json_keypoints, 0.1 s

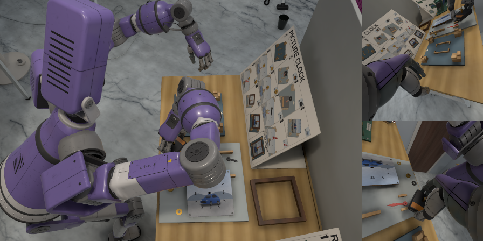R 361 -77 70, 0 0 -100, -90 -44 0, 57, tips 15 12 124, 23 84 125, 6 84 125, -10 43 56. L 568 211 77, 0 0 -100, -32 95 0, 30, tips 15 -24 124, 21 -69 126, 4 -69 125, -12 -70 122. Base. Camera 241 -540 1043, 15 48 -86, 93 -36 -4
{"right": {"points": [361.1, -77.4, 189.8, 395.8, -60.6, 69.9, 326.7, -94.4, 69.8], "thumb": [15.4, 11.9, 124.5], "index": [23.3, 83.9, 125.2], "middle": [6.2, 83.7, 125.1], "ring": [-10.0, 42.8, 55.7]}, "left": {"points": [567.6, 211.6, 197.5, 559.5, 235.0, 77.4, 575.7, 187.6, 77.6], "thumb": [15.2, -24.2, 124.3], "index": [20.9, -69.1, 125.6], "middle": [4.1, -69.4, 125.4], "ring": [-12.4, -69.7, 121.7]}, "base": [0.0, 0.0, 0.000]}

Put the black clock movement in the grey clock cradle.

{"right": {"points": [366.0, -73.8, 191.8, 396.1, -65.0, 71.9, 336.3, -82.8, 71.8], "thumb": [16.1, 29.3, 122.3], "index": [22.6, 75.4, 124.7], "middle": [6.1, 74.2, 123.4], "ring": [-9.9, 42.8, 55.7]}, "left": {"points": [567.5, 211.8, 197.3, 559.4, 235.3, 77.2, 575.7, 187.6, 77.3], "thumb": [15.2, -24.3, 124.3], "index": [21.0, -69.0, 125.6], "middle": [4.1, -69.3, 125.4], "ring": [-12.5, -69.6, 121.7]}, "base": [-0.1, 0.1, 0.000]}
